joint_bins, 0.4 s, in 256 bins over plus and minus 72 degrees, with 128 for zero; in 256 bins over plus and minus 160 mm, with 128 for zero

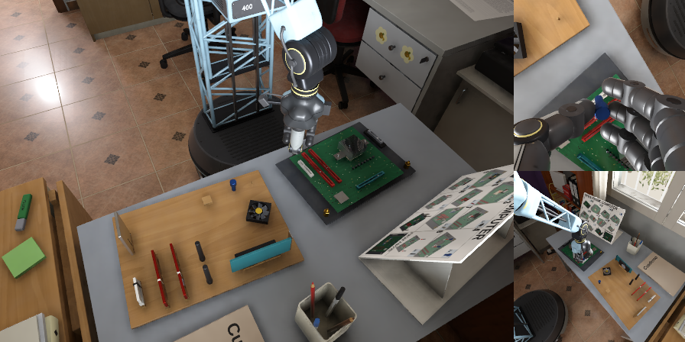R joints 40 42 34 112 -36 39 -124, 641 -141 868, -3 1 -100, -77 63 3, 13, tips 0 -16 175, 30 11 177, 0 20 179, -30 13 176. Torso joints 505. Camera 1146 -508 1552, -55 27 -79, 45 89 -1

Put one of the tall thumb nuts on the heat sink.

121 130 133 127 127 133 123 0 128 128 128 128 128 128 128 128 128 128 128 128 128
